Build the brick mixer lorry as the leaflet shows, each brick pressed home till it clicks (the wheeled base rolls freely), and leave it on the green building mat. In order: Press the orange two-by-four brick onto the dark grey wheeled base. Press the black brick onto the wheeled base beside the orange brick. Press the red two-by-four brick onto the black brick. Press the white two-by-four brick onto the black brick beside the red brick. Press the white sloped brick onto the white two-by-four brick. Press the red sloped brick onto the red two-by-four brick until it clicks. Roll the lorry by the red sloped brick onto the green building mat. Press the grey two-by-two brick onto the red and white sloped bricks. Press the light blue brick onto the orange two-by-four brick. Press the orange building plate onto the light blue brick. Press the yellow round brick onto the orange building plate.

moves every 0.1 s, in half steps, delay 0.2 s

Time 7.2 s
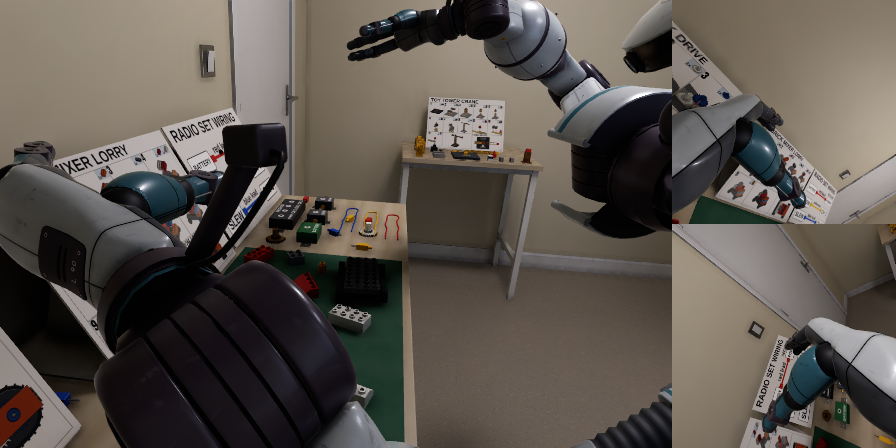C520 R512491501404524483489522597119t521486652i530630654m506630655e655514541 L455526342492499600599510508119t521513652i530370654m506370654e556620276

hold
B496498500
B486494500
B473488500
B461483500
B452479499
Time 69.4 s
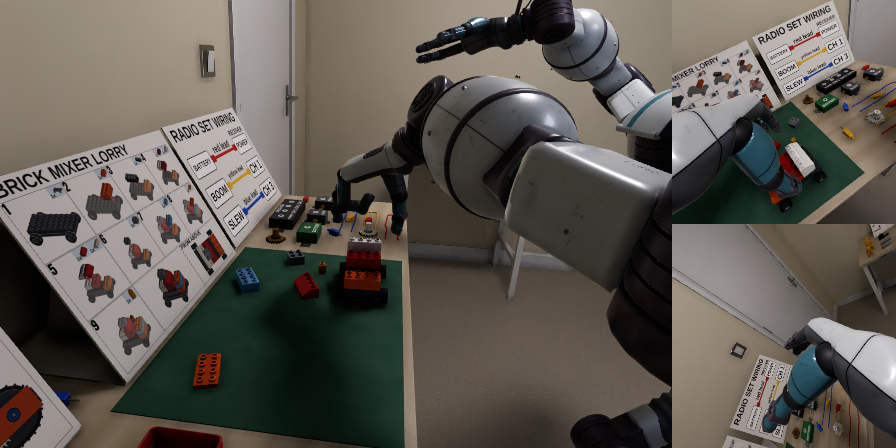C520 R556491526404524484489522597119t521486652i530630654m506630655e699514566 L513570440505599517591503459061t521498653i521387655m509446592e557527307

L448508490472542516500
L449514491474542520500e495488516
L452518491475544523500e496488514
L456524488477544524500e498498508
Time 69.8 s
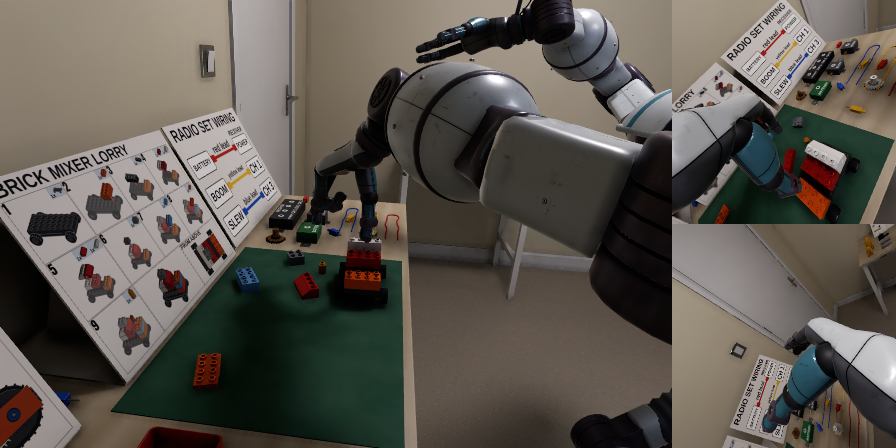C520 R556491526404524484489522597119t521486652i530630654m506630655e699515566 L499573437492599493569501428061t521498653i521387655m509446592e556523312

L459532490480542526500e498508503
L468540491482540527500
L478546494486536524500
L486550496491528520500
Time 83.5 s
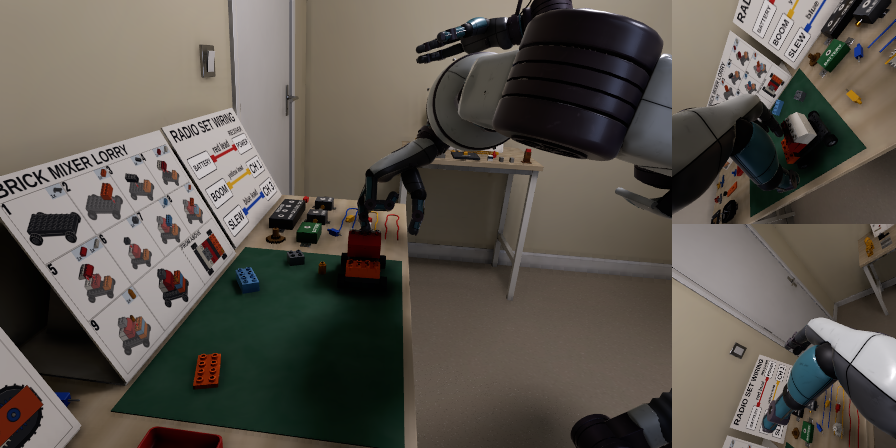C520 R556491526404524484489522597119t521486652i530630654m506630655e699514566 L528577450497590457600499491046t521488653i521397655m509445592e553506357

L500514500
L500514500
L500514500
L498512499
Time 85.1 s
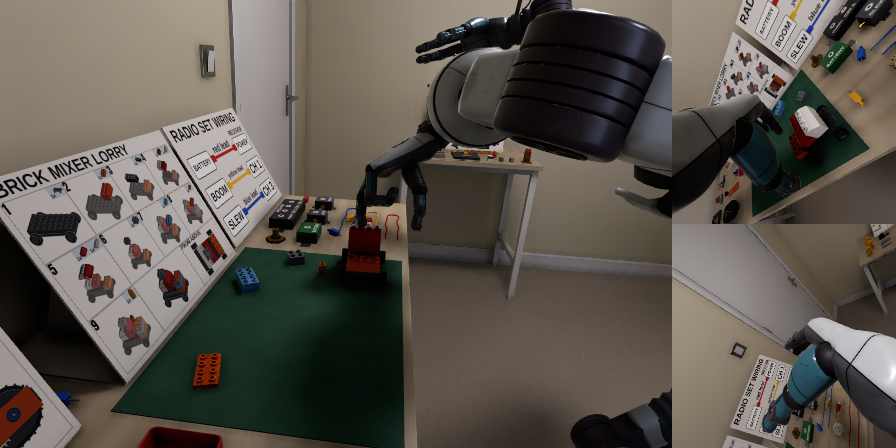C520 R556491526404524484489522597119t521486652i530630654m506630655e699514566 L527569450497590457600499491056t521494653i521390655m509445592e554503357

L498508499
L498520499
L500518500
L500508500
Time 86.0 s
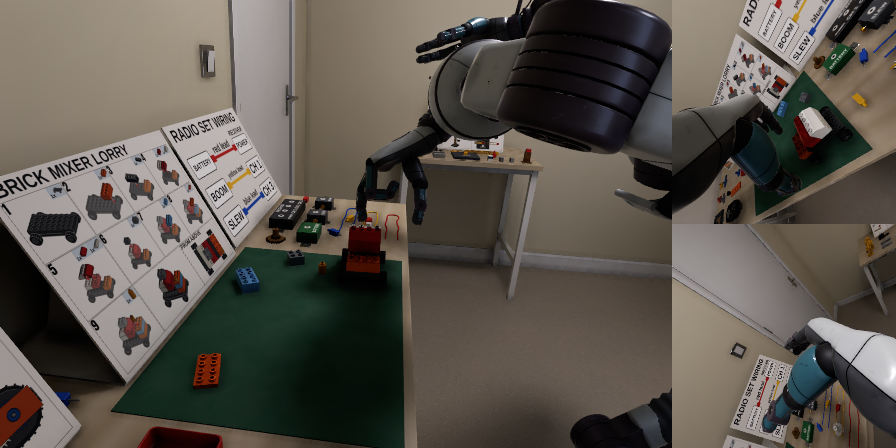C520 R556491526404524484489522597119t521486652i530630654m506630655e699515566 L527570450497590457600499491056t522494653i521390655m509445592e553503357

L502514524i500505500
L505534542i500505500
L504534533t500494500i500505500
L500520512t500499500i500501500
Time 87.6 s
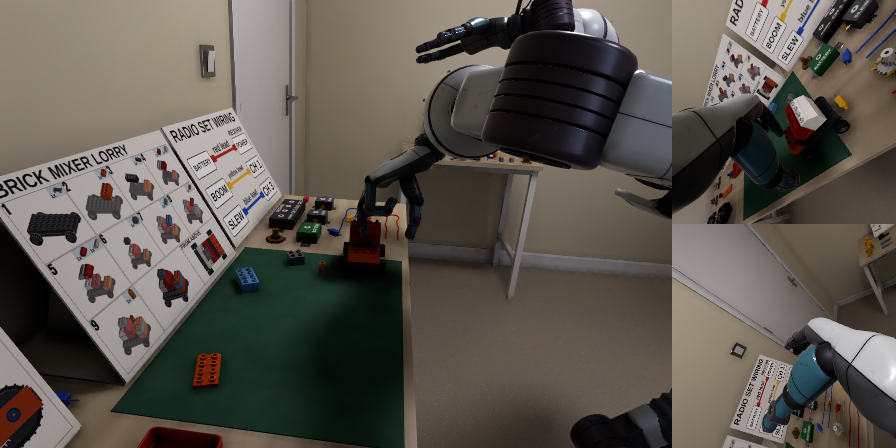C520 R556491526404524484489522597119t521486652i530630654m506630655e699514566 L528581456497590457600499491045t522486653i521396655m509445592e552509363

L500498500
L500492500503500499500
L503482523504500500500
L506468561e511484553
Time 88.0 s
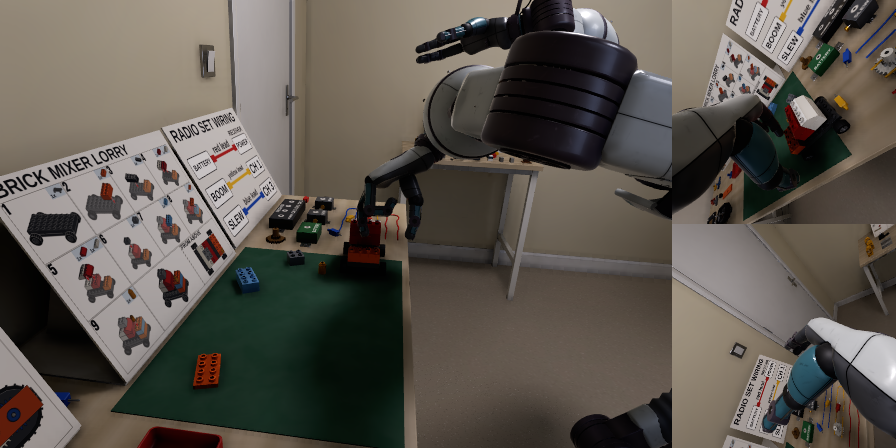C520 R556491526404524484489522597119t521486652i530630654m506630655e699514566 L528580456497591458600499491045t522486653i521396655m509445592e552509363

L508470570
L506492541
L500510507
L499514495
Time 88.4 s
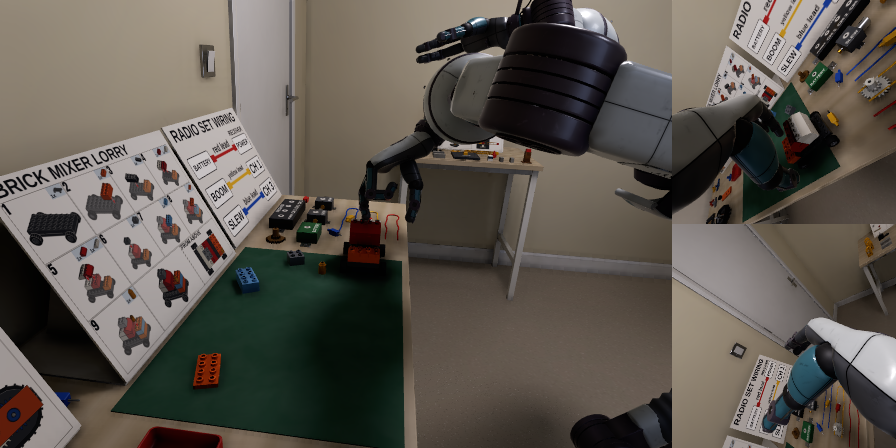C520 R556491527404524484489522597119t521486652i530630654m506630655e699514566 L530576468497591458600499491045t522487653i521396655m509445592e554507373

L498516496
L500516500
L501516503
L500516500
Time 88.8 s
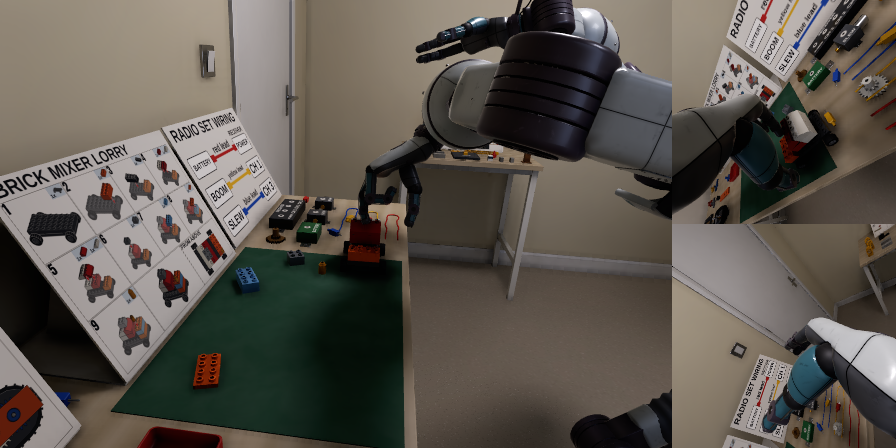C520 R556491526404524484489522597119t521486652i530630654m506630655e699514566 L529579467497591459600499491045t522487653i521397655m509445592e554509373

L501512498
L501506498
hold
L499500502
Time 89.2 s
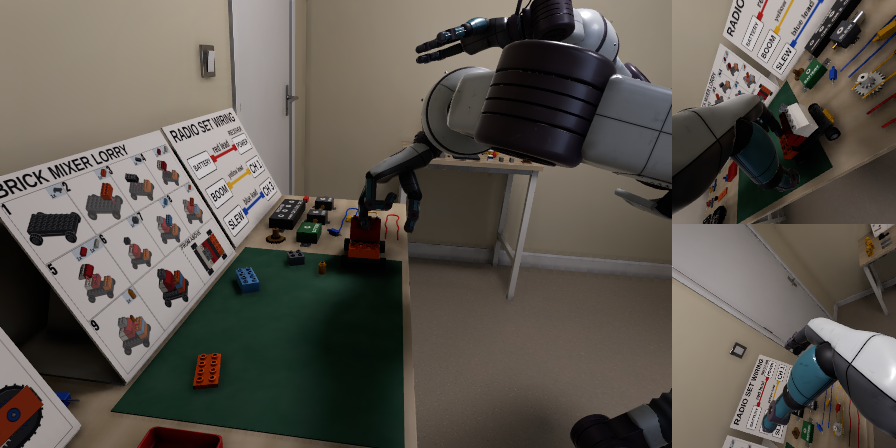C520 R556491526404524483489522597119t521486652i530630654m506630655e699514566 L529581466497591459600499491045t522487653i521397655m509445592e554511373

hold
hold
hold
L500496500503500499500
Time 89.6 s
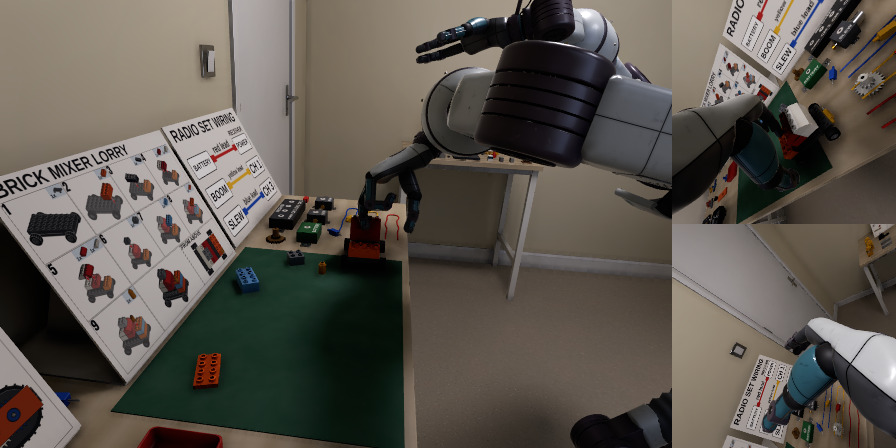C520 R556491526404524484489522597119t521486652i530630654m506630655e699514566 L529581467497591459600499491045t522487653i521397655m509445592e554511373

L501490503504500500500
L502474520
L504462537e512478535
L503476530
L501500510
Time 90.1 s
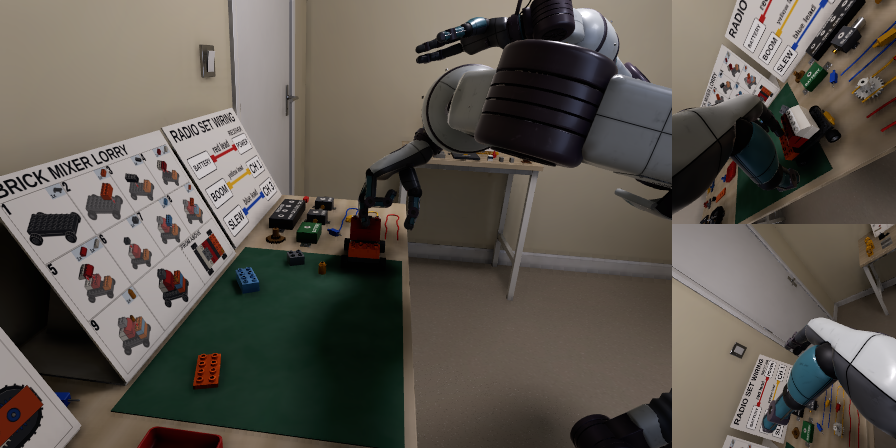C520 R556491526404524484489522597119t521486652i530630654m506630655e699514566 L530576471497592461600499491045t522487653i521397655m509445592e555508376

L500512500
L499512497
L500514500
L500514500
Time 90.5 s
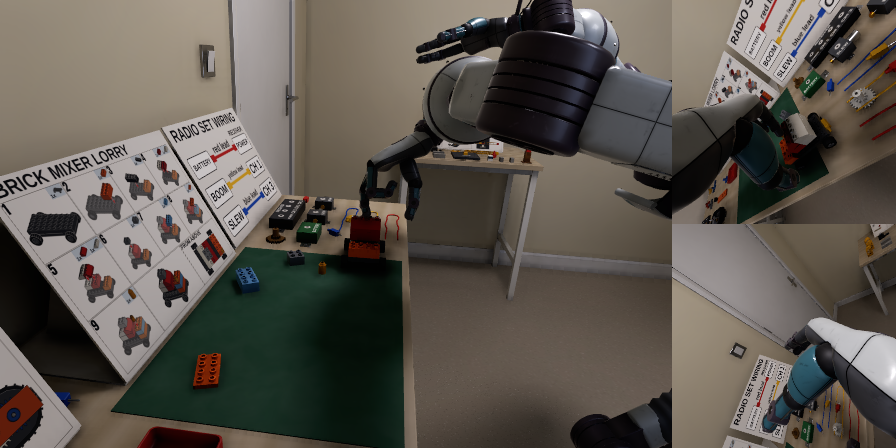C520 R556491526404524483489522597119t521486652i530630654m506630655e699514566 L530577472497592461600499491045t522487653i521397655m509445592e555509377

L500514500
L498514499
L500512500
L500510500
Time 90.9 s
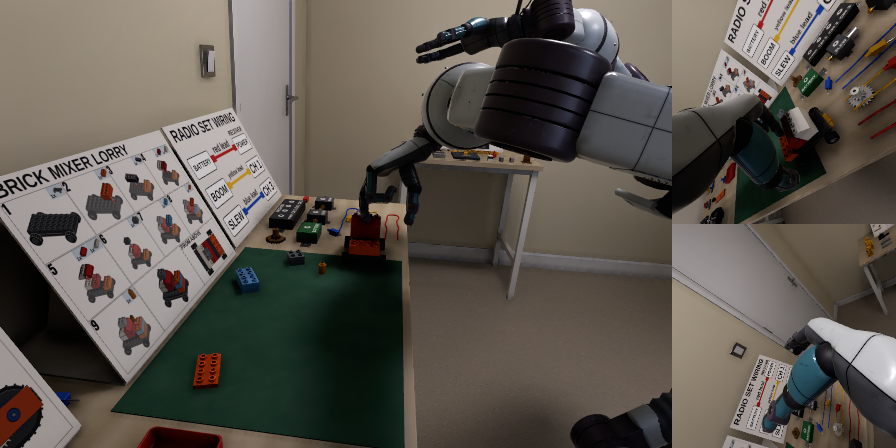C520 R556491526404524484489522597119t521486652i530630654m506630655e699514566 L530580472497592461600499491045t522487653i521396655m509445592e555511377

L500508500
hold
hold
hold
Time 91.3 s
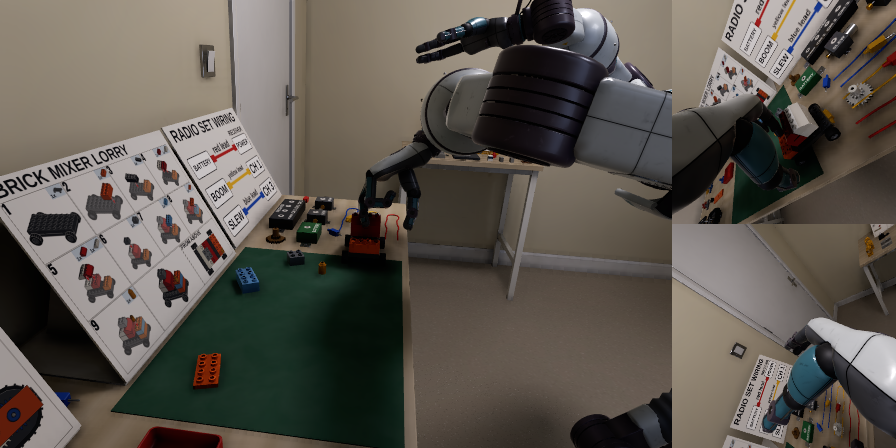C520 R556491526404524484489522597119t521486652i530630654m506630655e699514566 L530582472497592461600500491045t522487653i521396655m509445592e554512377

L501494498503500499500t500504500i500497500
L501490498504500500500
L494482499504500500500
L486476501504500500500
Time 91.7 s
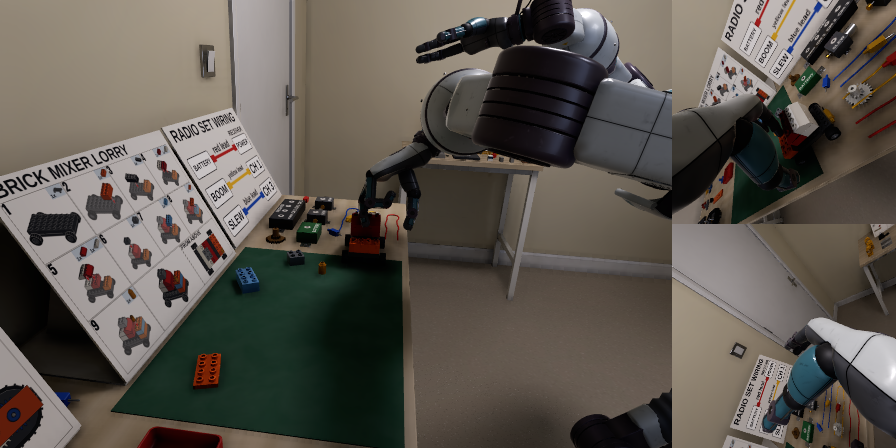C520 R556491526404524483489522597119t521486652i530630654m506630655e699514566 L530581472497592462600499491048t522488653i521395655m509445592e554511376

L472476504507500500500e501488491
L461480512510500499500
L460488521511500497500
L468498527510500499500
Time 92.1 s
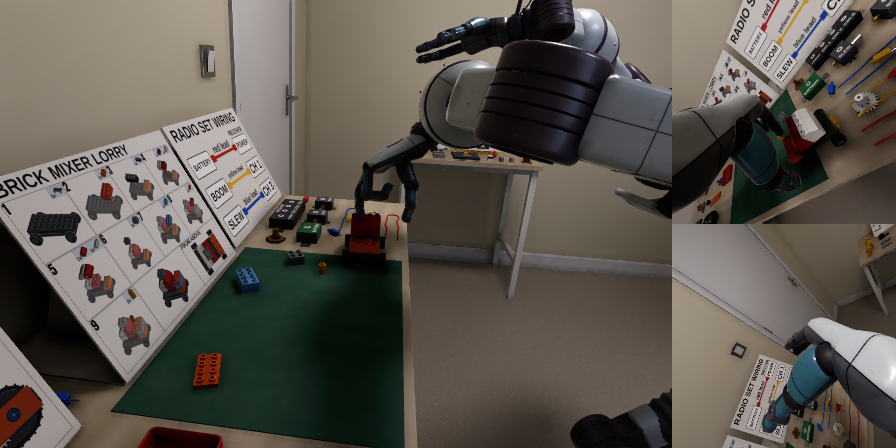C520 R556491526404524484489522597119t521486652i530630654m506630655e699514566 L525576473497594466600500491050t522490653i521394655m509445592e554510374

L480500526509500501500
L492500518507500500500
L497500510504502500500
hold
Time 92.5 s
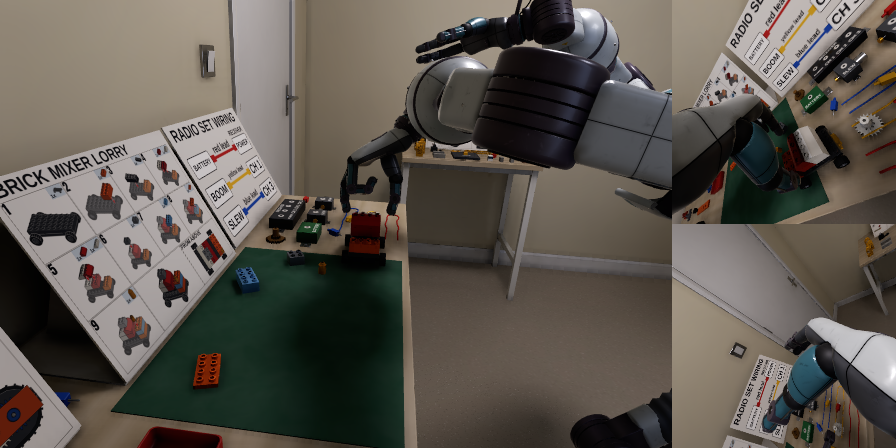C520 R556491526404524484489522597119t521486652i530630654m506630655e699514566 L520575479499596473600499491050t522490653i521394655m509445592e554512376

L500500500502500501500
hold
L500502500
L500508500
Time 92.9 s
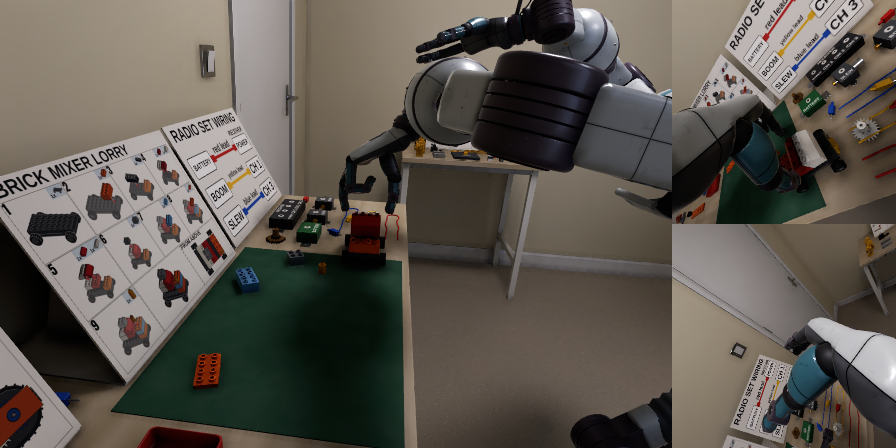C520 R556491526404524484489522597119t521486652i530630654m506630655e699514566 L519576479498597474600499490050t522490653i521394655m509445592e554513376

L500516500498500499500
L499518502
L499518502
L501518503e500502507
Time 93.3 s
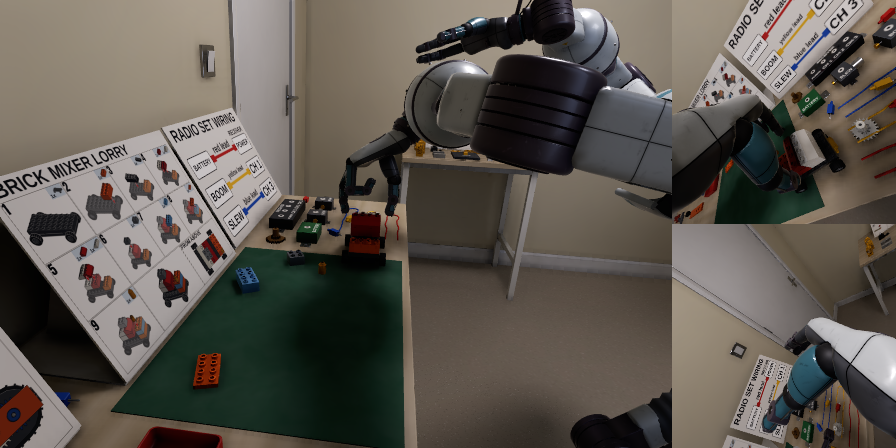C520 R556491526404524484489522597119t521486652i530630654m506630655e699514566 L519578479499596473600499490050t522490653i521394655m509445592e554514376

L502518501
L500510500
hold
L500500500498500499500
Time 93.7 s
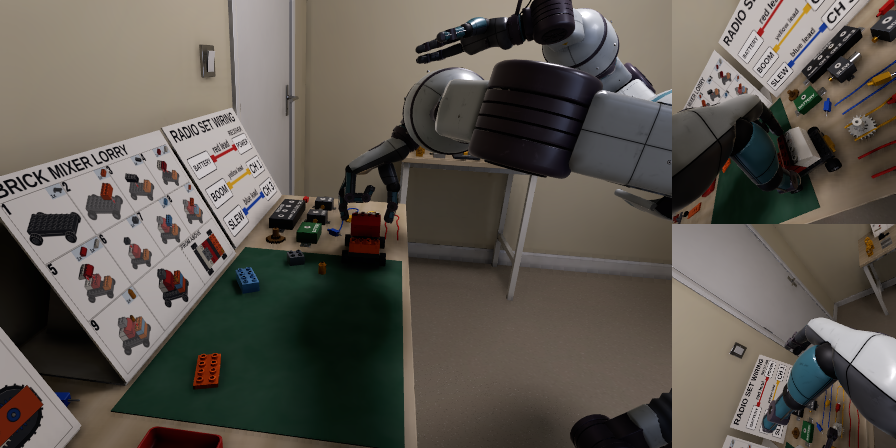C520 R556491526404524484489522597119t521486652i530630654m506630655e699515566 L519582480499596473600499490050t522490653i521394655m509445592e554515377

hold
hold
Lt500496500i500502500
Lt500493500i500505500
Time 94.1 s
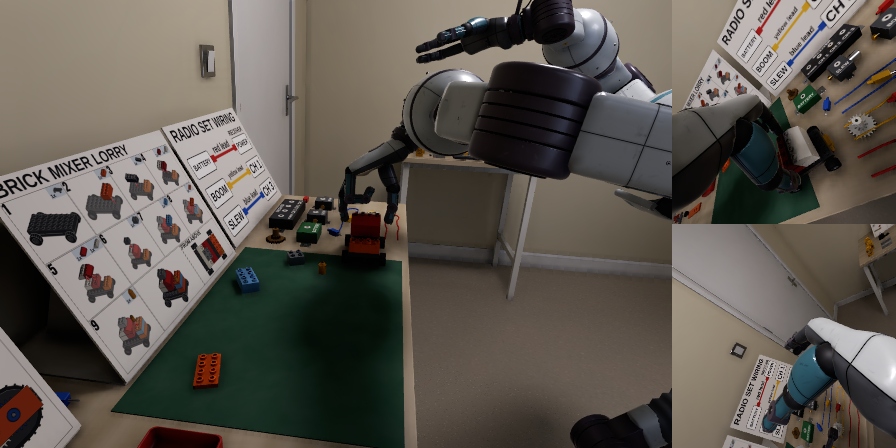C520 R556491526404524484489522597119t521486652i530630654m506630655e699515566 L519582480499596472600498490050t522490653i521394655m509445592e554515377

Li500505500
Lt500495500i500505500
Lt500496500i500505500
Lt500496500i500505500
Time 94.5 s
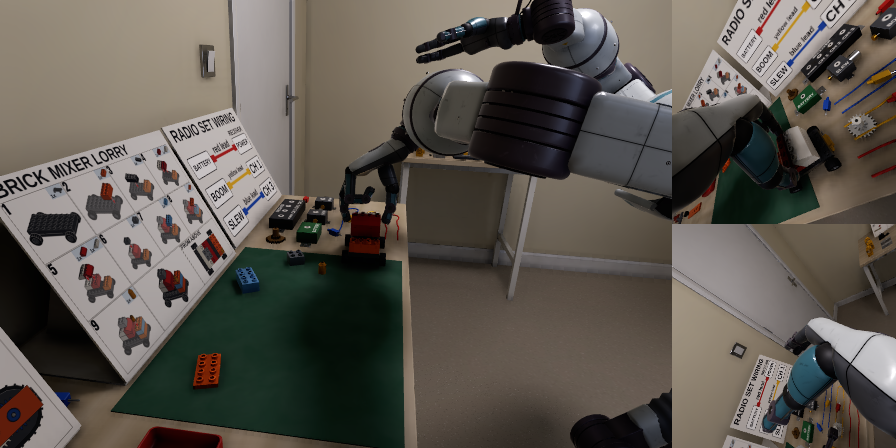C520 R556491526404524484489522597119t521486652i530630654m506630655e699515566 L519582480499596473600498490040t522483653i521400655m509445592e554515377

Lt500501500i500501500
Lt500489499i501512499m500500499
Lt501476496i503524496m500501496
Lt502467493i504532493
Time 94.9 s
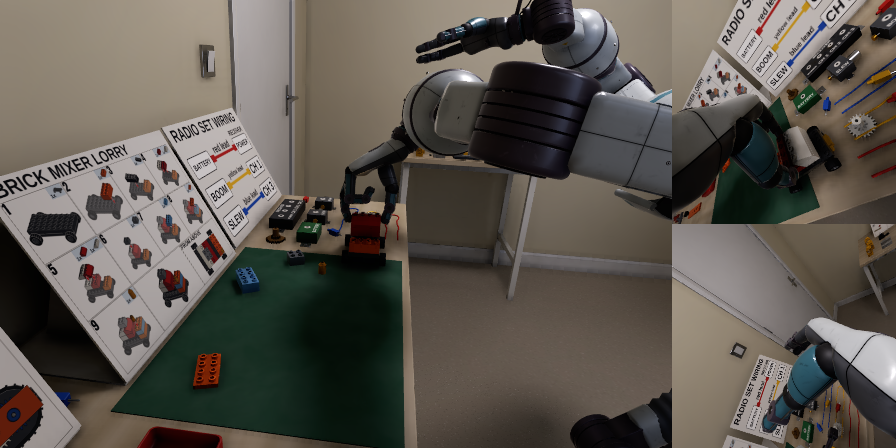C520 R556491526404524484489522597119t521486652i530630654m506630655e699515566 L519582480499596473600498490038t522482653i521402655m509445592e554515377

Lm500500496
Lt503466493i505533493m500500496
Lm500500496
Lm500500496
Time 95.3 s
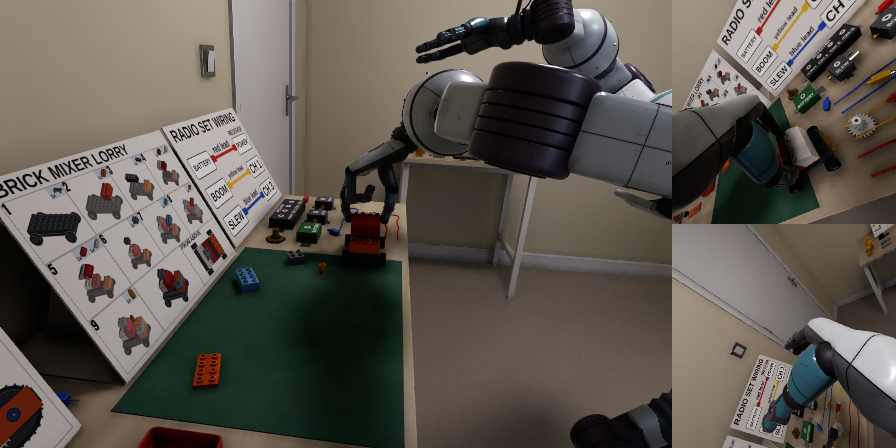C520 R556491526404524484489522597119t521486652i530630654m506630655e699515566 L519582480499596473600498490035t522480653i521403654m509446587e554515377

hold
Lm500500496
L499500495
L498500487
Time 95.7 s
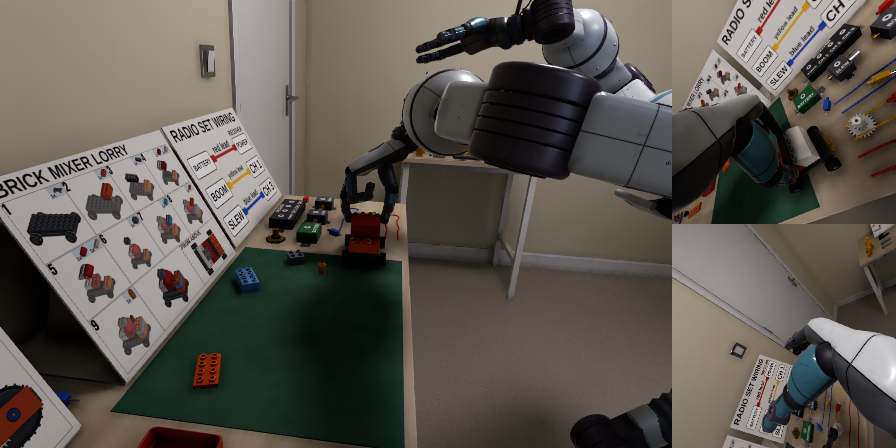C520 R556491526404524484489522597119t521486652i530630654m506630655e699515566 L519582480499596472600498490035t522480653i522403654m509446581e554515377

L499500474m500499498
L497500461
L495500446
L494500436e492492438
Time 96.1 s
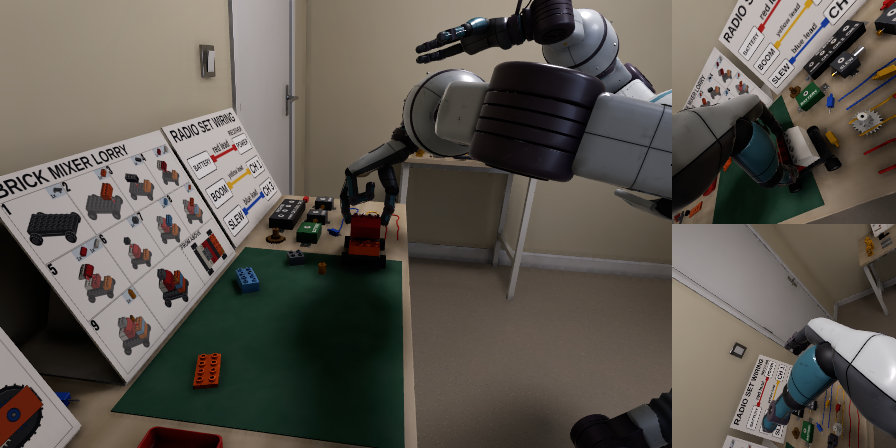C520 R556491526404524483489522597119t521486652i530630654m506630655e699515566 L519582473499596473600498490036t522480653i522403655m509445579e553515372

L494500427e494490427
L494500423e496490424
L493500422500500500500
L493502424
